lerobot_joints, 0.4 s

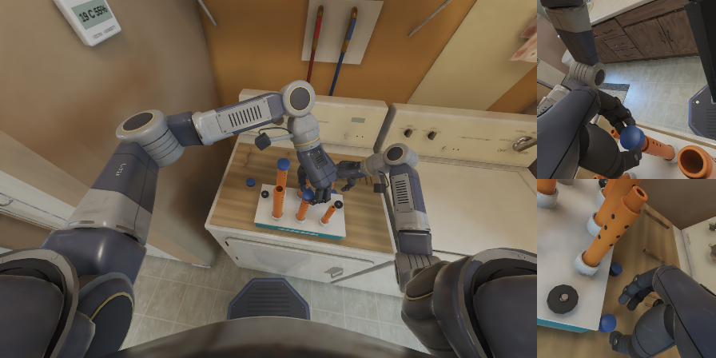R joints 56 36 -49 82 62 -91 -65, 481 -267 979, 0 0 -100, 42 91 0, 36, tips 15 21 124, 23 72 126, 6 72 126, -10 40 66, -21 39 59. L joints 1 86 -80 75 118 -86 -71, 350 -109 1152, 0 0 -100, 82 58 0, 24, tips 15 -28 124, 24 -68 125, 6 -66 125, -10 -43 56, -22 -42 51. Torso joints 719. Base. Head 0 55. Camera 106 -1 1569, 57 0 -82, 0 -100 0
{"right_j1.pos": 56.4, "right_j2.pos": 36.5, "right_j3.pos": -49.2, "right_j4.pos": 81.8, "right_j5.pos": 62.3, "right_j6.pos": -91.2, "right_j7.pos": -65.3, "right_grip.pos": 37, "right_thumb_x.pos": 15.0, "right_thumb_y.pos": 21.3, "right_thumb_z.pos": 124.2, "right_index_x.pos": 23.3, "right_index_y.pos": 72.1, "right_index_z.pos": 125.6, "right_middle_x.pos": 6.2, "right_middle_y.pos": 72.1, "right_middle_z.pos": 125.5, "right_ring_x.pos": -10.3, "right_ring_y.pos": 39.9, "right_ring_z.pos": 66.0, "right_little_x.pos": -21.3, "right_little_y.pos": 39.3, "right_little_z.pos": 59.4, "left_j1.pos": 1.1, "left_j2.pos": 86.1, "left_j3.pos": -80.3, "left_j4.pos": 74.8, "left_j5.pos": 118.3, "left_j6.pos": -85.7, "left_j7.pos": -70.7, "left_grip.pos": 25, "left_thumb_x.pos": 15.4, "left_thumb_y.pos": -27.5, "left_thumb_z.pos": 124.0, "left_index_x.pos": 23.5, "left_index_y.pos": -67.8, "left_index_z.pos": 125.3, "left_middle_x.pos": 5.9, "left_middle_y.pos": -65.8, "left_middle_z.pos": 124.7, "left_ring_x.pos": -10.1, "left_ring_y.pos": -43.4, "left_ring_z.pos": 55.8, "left_little_x.pos": -21.7, "left_little_y.pos": -41.8, "left_little_z.pos": 51.0, "t1.pos": 718.8, "forward.pos": 0.0, "left.pos": 0.0, "turn_left.pos": 0.0, "pan.pos": 0.0, "tilt.pos": 55.0}

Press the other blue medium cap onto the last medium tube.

{"right_j1.pos": 56.4, "right_j2.pos": 36.5, "right_j3.pos": -49.1, "right_j4.pos": 81.8, "right_j5.pos": 62.3, "right_j6.pos": -91.2, "right_j7.pos": -65.2, "right_grip.pos": 37, "right_thumb_x.pos": 14.9, "right_thumb_y.pos": 21.5, "right_thumb_z.pos": 124.2, "right_index_x.pos": 23.3, "right_index_y.pos": 72.1, "right_index_z.pos": 125.6, "right_middle_x.pos": 6.2, "right_middle_y.pos": 72.1, "right_middle_z.pos": 124.8, "right_ring_x.pos": -10.4, "right_ring_y.pos": 39.9, "right_ring_z.pos": 65.7, "right_little_x.pos": -21.7, "right_little_y.pos": 39.3, "right_little_z.pos": 58.9, "left_j1.pos": 1.0, "left_j2.pos": 85.8, "left_j3.pos": -80.4, "left_j4.pos": 74.4, "left_j5.pos": 118.1, "left_j6.pos": -85.7, "left_j7.pos": -71.0, "left_grip.pos": 9, "left_thumb_x.pos": 16.9, "left_thumb_y.pos": -41.1, "left_thumb_z.pos": 120.4, "left_index_x.pos": 22.8, "left_index_y.pos": -59.4, "left_index_z.pos": 122.8, "left_middle_x.pos": 5.9, "left_middle_y.pos": -60.8, "left_middle_z.pos": 122.5, "left_ring_x.pos": -10.2, "left_ring_y.pos": -43.7, "left_ring_z.pos": 55.5, "left_little_x.pos": -21.1, "left_little_y.pos": -40.9, "left_little_z.pos": 51.6, "t1.pos": 718.8, "forward.pos": 0.0, "left.pos": -0.1, "turn_left.pos": 0.0, "pan.pos": -0.1, "tilt.pos": 54.9}
